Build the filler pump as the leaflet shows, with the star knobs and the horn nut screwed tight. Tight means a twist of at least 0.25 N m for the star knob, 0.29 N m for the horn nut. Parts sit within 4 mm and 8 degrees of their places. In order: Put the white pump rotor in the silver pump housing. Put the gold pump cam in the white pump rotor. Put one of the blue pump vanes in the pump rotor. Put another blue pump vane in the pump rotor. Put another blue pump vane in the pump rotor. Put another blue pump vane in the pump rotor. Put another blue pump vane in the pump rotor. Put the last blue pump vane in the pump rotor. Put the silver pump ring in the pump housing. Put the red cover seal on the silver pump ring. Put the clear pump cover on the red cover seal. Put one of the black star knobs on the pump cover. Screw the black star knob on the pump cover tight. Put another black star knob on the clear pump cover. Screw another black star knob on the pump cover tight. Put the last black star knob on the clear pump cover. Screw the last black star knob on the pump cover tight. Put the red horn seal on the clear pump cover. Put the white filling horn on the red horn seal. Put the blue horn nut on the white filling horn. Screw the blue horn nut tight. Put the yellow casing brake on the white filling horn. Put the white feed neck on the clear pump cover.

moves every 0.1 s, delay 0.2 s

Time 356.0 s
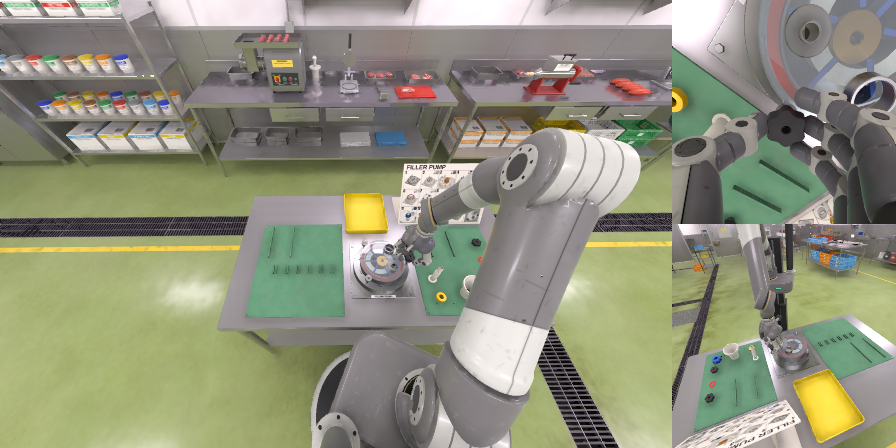C553 R575703355500600500449500586031t500474675i530518676m500528679r470518676e568551301

hold
hold
R499500500500508500500
R499500500500517500500
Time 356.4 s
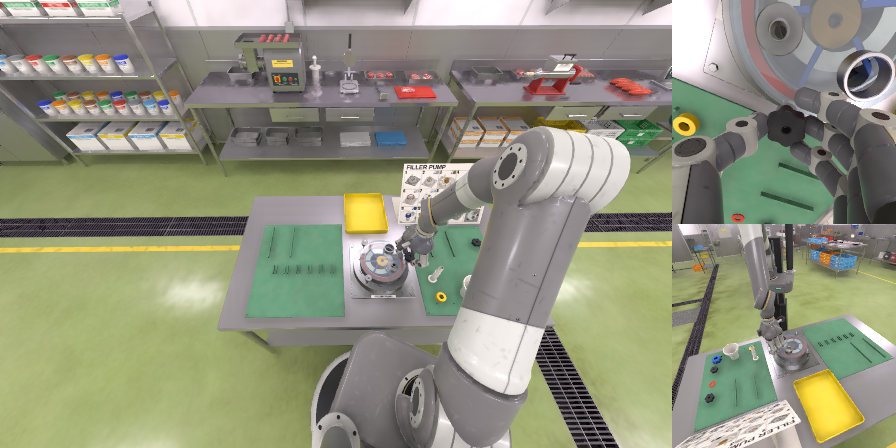C553 R574703355500600500462500592031t500474675i530518676m500529679r470518676e567551301

R499500501500526499500
R499500501500534499500
R499500501500537500500
R499500501500536500500
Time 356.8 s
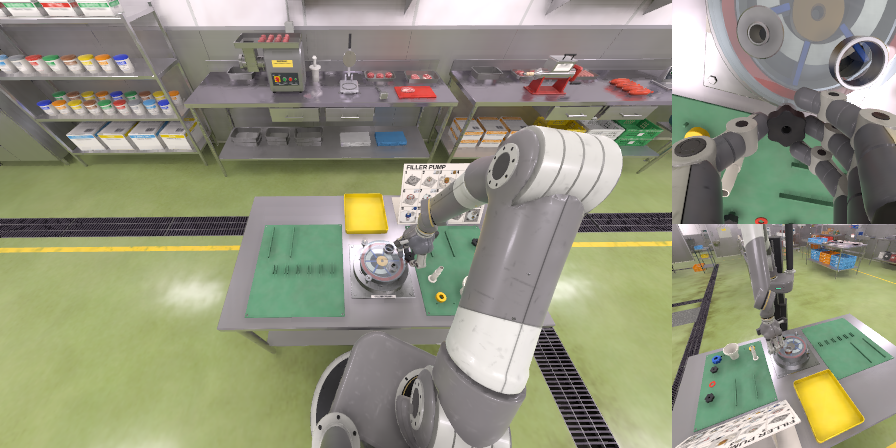C553 R574703355500600500491500600031t500474675i530518676m500529679r470518676e562551303

R499500501500530500500
R499500501500522500500
R500500501500512500500
hold
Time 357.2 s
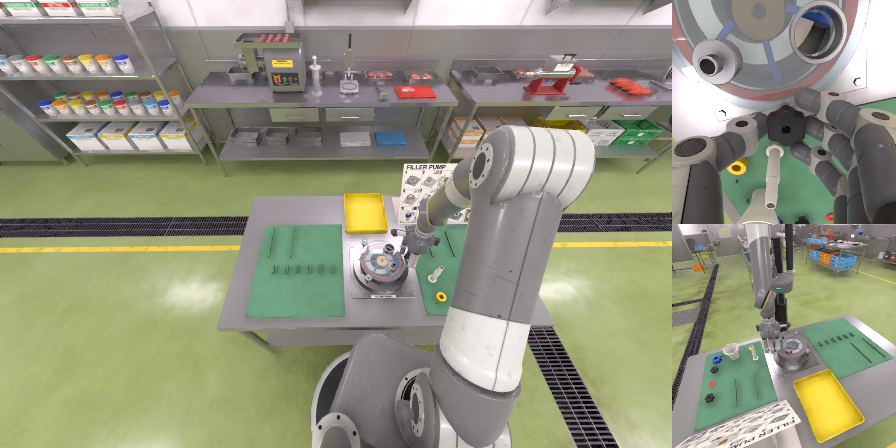C553 R573703355500600500537500593031t500474675i530518676m500529679r470518676e558551304

hold
hold
hold
hold
hold
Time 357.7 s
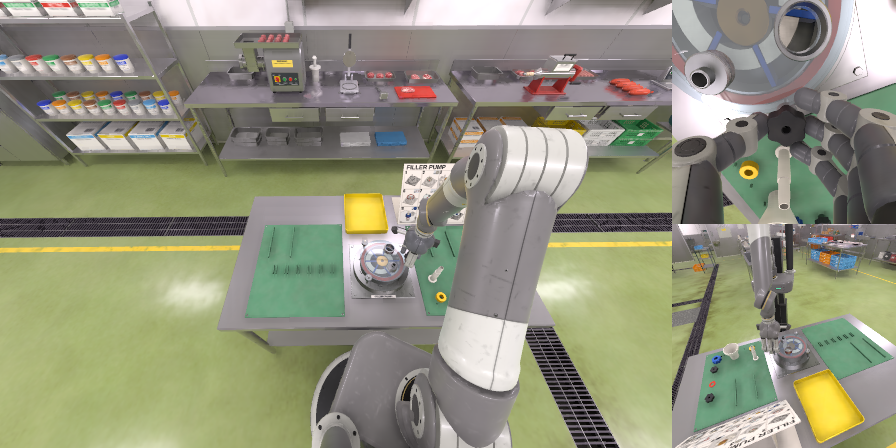C553 R573703355500600500543500590031t500474675i530518676m500529679r470518676e558551304

R500500501500508500500
R500500501500517500500
R500500501500527500500t500511497m500487496
R500500501500534500500
R500500501500536500500
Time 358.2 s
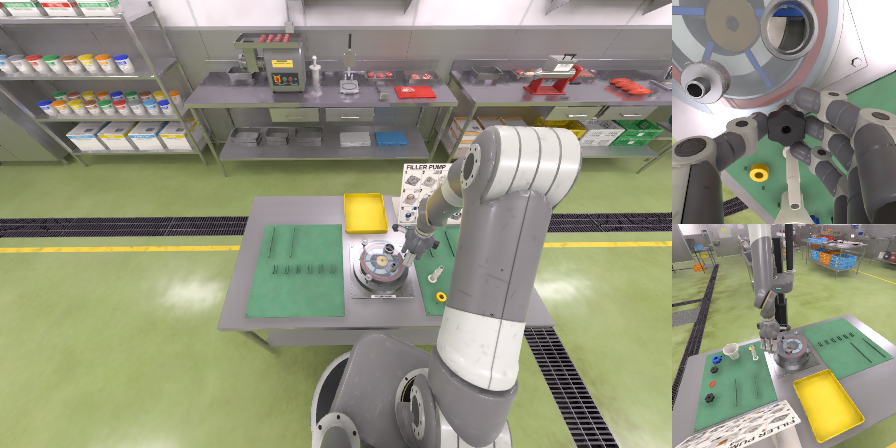C553 R573703355500600500563500578031t500474675i530518676m500529679r470518676e555551304

R500500501500535500500
R500500501500530500500
R501500501500522500500
R500500503500512500500
